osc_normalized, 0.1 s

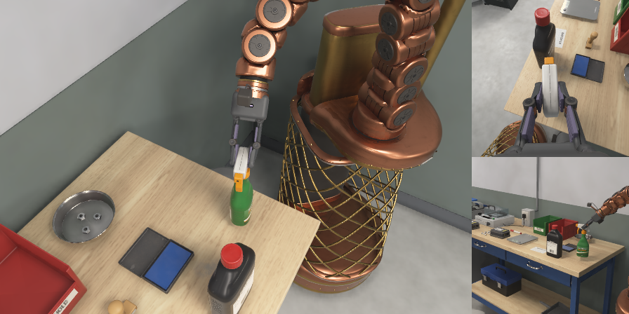R 267 -506 1140, 64 -31 -70, -43 -90 1, 23. Camera 718 -639 1706, -62 16 -77, 26 97 0

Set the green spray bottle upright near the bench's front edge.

[0.093, 0.082, -0.022, 0.000, 0.000, 0.000, 1.00]
